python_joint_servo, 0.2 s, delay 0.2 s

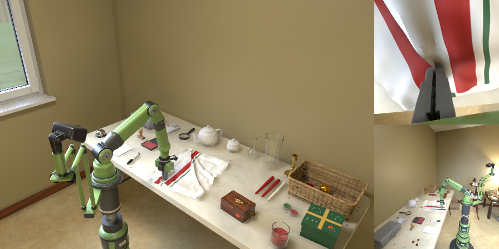R joints -38 58 111 -4 14 -16, 288 226 -4, -1 -2 -100, 79 -61 0, 2. Camera 363 -1301 1153, 3 89 -45, 100 -4 0
arm.servo_j([-0.668, 1.011, 1.944, -0.077, 0.239, -0.288])
arm.gripper.move(0.002)

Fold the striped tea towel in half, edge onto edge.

arm.servo_j([-0.653, 0.981, 1.955, -0.097, 0.252, -0.289])
arm.gripper.move(0.001)
